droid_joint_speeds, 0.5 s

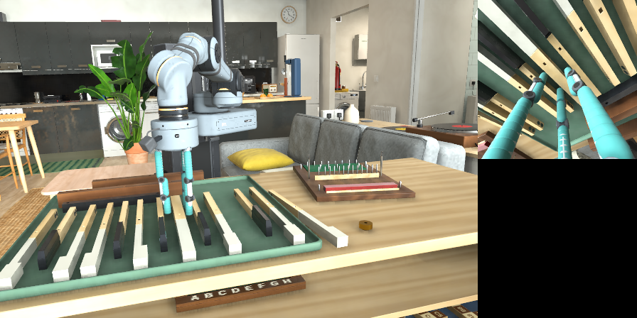R joints 18 39 66 45 -23 81 131, 491 -469 32, 0 0 -100, -50 -86 0, 45. Torso joints 719. Base. Camera 1138 -908 303, -70 68 -21, 70 71 -4

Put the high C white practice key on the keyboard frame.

[0.00, 0.00, 0.00, 0.00, 0.00, 0.00, 0.00, 0.81, 0.000, 0.000, 0.000, 0.000]
